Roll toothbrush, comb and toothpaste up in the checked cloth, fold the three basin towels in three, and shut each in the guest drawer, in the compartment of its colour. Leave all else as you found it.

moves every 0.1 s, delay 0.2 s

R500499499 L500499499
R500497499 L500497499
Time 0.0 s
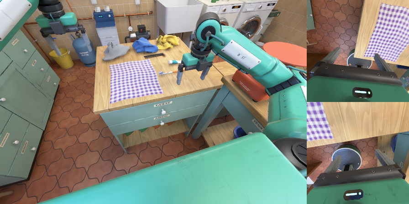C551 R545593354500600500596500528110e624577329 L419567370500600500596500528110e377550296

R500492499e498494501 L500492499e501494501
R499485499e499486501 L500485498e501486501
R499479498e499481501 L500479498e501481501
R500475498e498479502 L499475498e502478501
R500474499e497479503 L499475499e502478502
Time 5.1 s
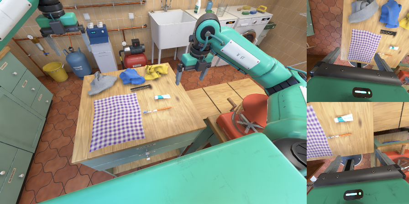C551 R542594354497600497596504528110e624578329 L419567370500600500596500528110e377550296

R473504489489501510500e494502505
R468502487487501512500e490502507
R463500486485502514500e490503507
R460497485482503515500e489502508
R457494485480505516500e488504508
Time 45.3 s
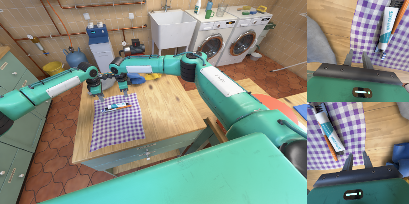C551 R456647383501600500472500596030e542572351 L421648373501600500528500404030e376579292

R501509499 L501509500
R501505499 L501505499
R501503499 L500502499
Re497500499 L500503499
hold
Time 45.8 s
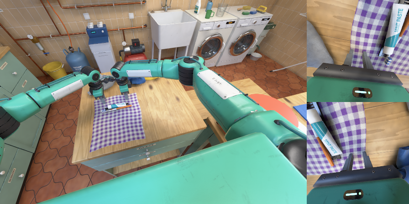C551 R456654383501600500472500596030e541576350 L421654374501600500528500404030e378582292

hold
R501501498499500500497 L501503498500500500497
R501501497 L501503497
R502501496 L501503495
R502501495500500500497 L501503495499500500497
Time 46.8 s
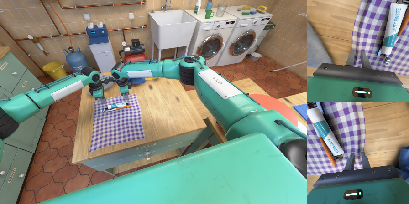C551 R457654381500600500472500596022e542575351 L421654373501600500528500404021e377582292

R502501497500500500497 L502503495500500500497
hold
R501501498500500500497 L501503497499500500497
hold
R501501499500500500497 L501503498499500500497
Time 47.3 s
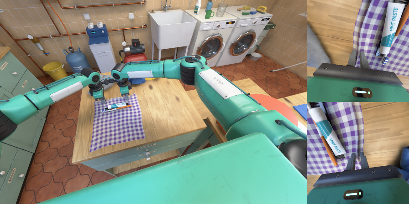C551 R457654380500600500472500596016e543575351 L421654372500600501528500404015e376582291

R501501499500500500493 L501502498500500500494
R501501498499500500495 L501502496
R502500497 L501501496500500500495
hold
hold
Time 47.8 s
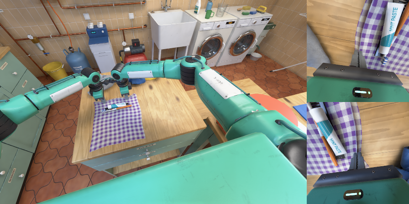C551 R457654380500600500472500596002e543575351 L422654371500600500528500404003e376582291

hold
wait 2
R501497498503500500500 L501499497501500501500
R502494498505500501500 L501495496504500501500
R502489497507500503500 L501490495507500502500
R502486496509500503500 L502486495510500503500
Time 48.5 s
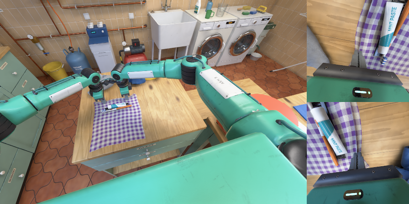C551 R457654379500600502471498596002e544575351 L422654370500600502528502404002e376582290

R502486495511500503500e510488503 L502486494511500503500
R502488494512500503500e508486503 L502487493512500503500
R502490493512500504500 L501489493512500504500e488494489
R503490492512500504500 L502491492512500504500
R504491492512500504500 L503492491512500504500
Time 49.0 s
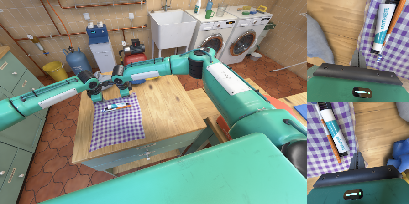C551 R458647377494598521472478594002e550568353 L422647368494598521527522406002e369580284

R504492492513500504500 L503492490513500504500
R503493491513500503500 L503492491513500504500
R504494490512500503500 L503494490513500504500
R504496491513501503500 L504496490513500504500
R504498490513501504500 L504498489513500504500
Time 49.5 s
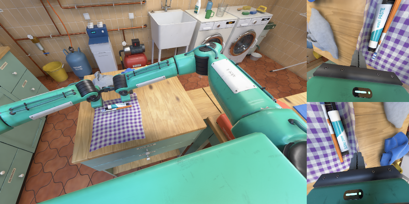C551 R459643373487589543474455586002e554564353 L424643363488589543525545414002e363579278

R504499489513500504500 L503499489512500504500
R505498489513500503500 L503499489513500504500
R505499488513500503500 L504499489513500504500
R504500488513500504500e495506499 L504500489513500504500e498509493
R504502489512500504500 L504501488512500504500
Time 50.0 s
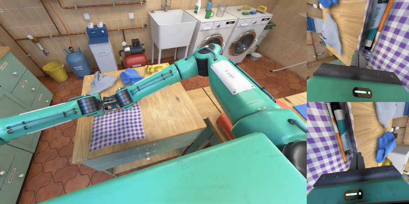C551 R461642368482575563479434572002e555566353 L425643358482575563521566428002e360583272

R504502489512500503500 L503502489512500504500
R503502490510500502500 L503502491510499503500
R503501492507500502500 L503501493507500502500
L502500496504500501500
hold
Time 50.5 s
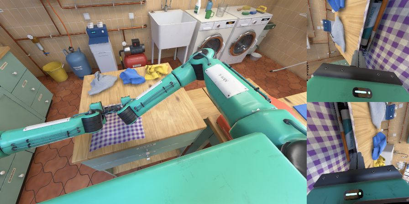C551 R462643362477560577483420557002e552570353 L427644353478560577517580443002e360589268

R501500500501500500500
hold
hold
hold
hold
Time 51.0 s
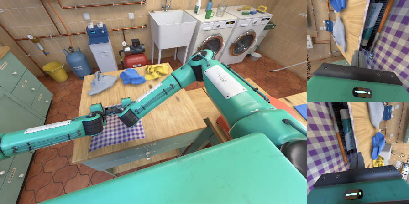C551 R462643362477557579484418555002e551571353 L427644352477558578516582444002e360590267

L501499499
L502498498
hold
L501499499
hold
R501499499
R501499498 L501499499
R501500497499500500500 L501500498
R502502496 L502502496499500500500
R503504494498500500500 L503504494498500500500
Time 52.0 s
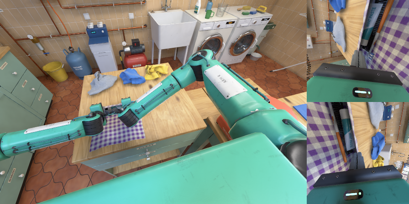C551 R463643362477557579484418555002e551571353 L427644352477558578516581444002e360590267

R503505493498500499500 L503505493498500499500
R502505493498500499500 L503505493498500499500
R502505493498500499500 L502503493498500500500
R502503495498500500500 L502502495498500500500
R502501497 L502501497
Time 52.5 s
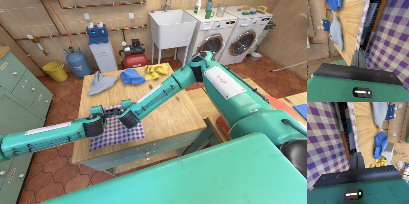C551 R463646359478560577483420558002e551573352 L428646349478561577517580442002e360591266

hold
hold
hold
hold
hold
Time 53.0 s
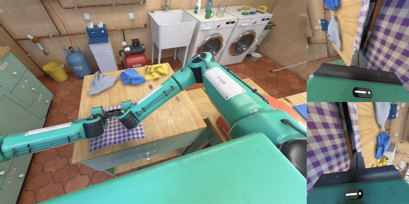C551 R464647358478562576483421559002e552574352 L428647348478562575517578440002e360591266

R501499499500500500516 L501499499500500500516
hold
hold
hold
hold
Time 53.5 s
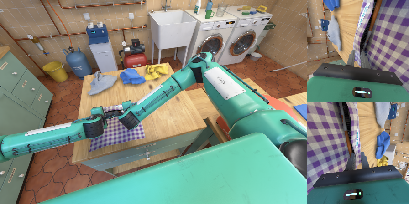C551 R464647358478562575482421559018e552574352 L428647348478562575517578440018e360591266

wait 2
R501498497500500500522 L501498497500500500522
R502497494499500500500 L502498495
R503496491e498497500 L503497491499500500500
R505496489498500499500 L504495488498500500500
R505495488497500499500 L504494488497500499500
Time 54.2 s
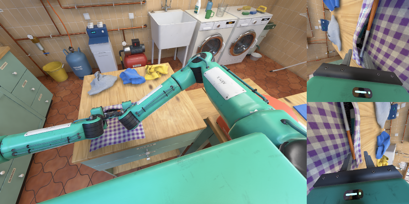C551 R464646357478562575482422560040e552573352 L429647347478562575518578440040e359592266

R504494489495500499500 L504493490495500498500
R502491493491500497500 L503491493491500498500
R501488496488500496500 L502489496488500497500
R501487498486501496500 L503487497486500496500e498480509
R500487498485500496500 L503486497485500496500
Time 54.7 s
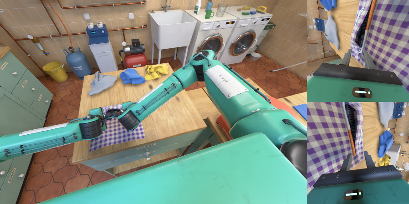C551 R465644352479569569480428566040e553571353 L430644342480569569519572434040e358589266

R500489499488500497500 L502488498487500496500
R501492498491500498500 L502492498491500497500
R501495498 L501495499
L501498499499500500500
R500499500500500500500
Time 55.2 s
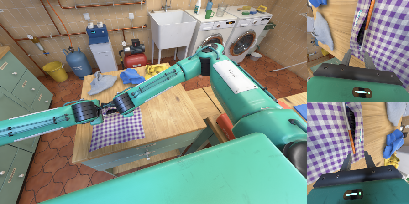C551 R465638351485584552476446581040e557565354 L431638341485584552524554419040e357581269

hold
R501500499500500500496 L501499500499500500505
R503501501497500499500e501497500 L499500500497500499500
R505501504493500498500 L497501500494500498497
R507502507489500497500 L493502501489500497500
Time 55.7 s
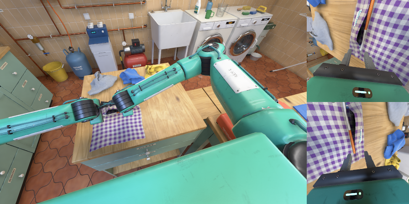C551 R465638351485585551476447582036e557565354 L431638341486585550524552418045e358580269

R509503508486500496500 L491503502486500496500
R510503509485500495500 L490503502485500496500
R509503509485500495500 L490503501484500496500
R509503509484500496500 L491502501484500495500
R509503508484500496500 L491502501485500495500
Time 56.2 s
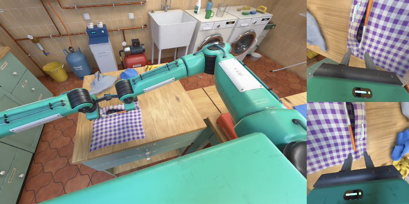C551 R469640355491594532473467591036e562564354 L427640342491594532526533409042e357578269

R509503508485500496500 L491503501485500496500
R508503507487500497500 L492503501487500496500
R506506505491500498500 L495506500491500497500
R504510502495500498500 L497510499495500499500
R502513500e494505500 L499513499
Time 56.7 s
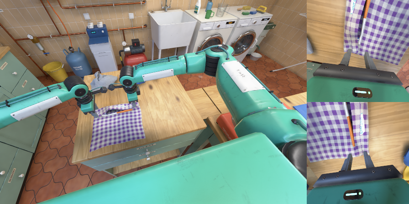C551 R473642360498600504472495596036e565566353 L422642343500600504528504404042e359577272

R502514500 L500513499e503504503
R502514500 L500513499
R501513499 L500512500
R501511499 L500511499
R501508500 L500507499
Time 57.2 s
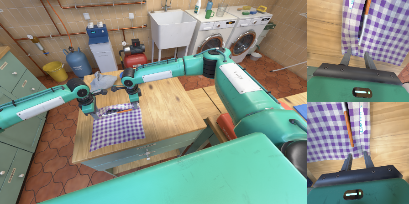C551 R474649360500600500472500596036e564569353 L421649343501600500528500404042e360579273

hold
hold
hold
R501499499500500500495 L501499500500500500495
hold
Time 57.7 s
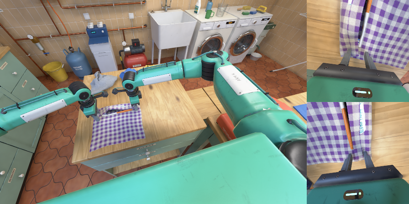C551 R474653361500600500472500596036e563571353 L420652343501600500528500404042e360581273

R501499499500500500495
R501499499500500500495 L500499499500500500495
R501499499500500500495
R501499500500500500495 L501499499500500500495
R501499500500500500495
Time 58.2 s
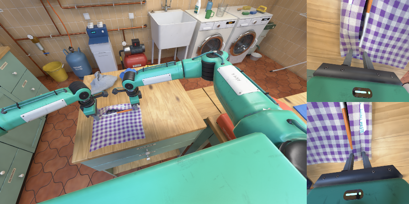C551 R474653360500600500472500596023e563571353 L420652343501600500528499404032e360581273

R501499499500500500495 L501499499500500500495
R501499499500500501495
R501499499500500501495 L500499499500500500495
R501499499500500500496
R500499499501500500497 L501499500500500501495
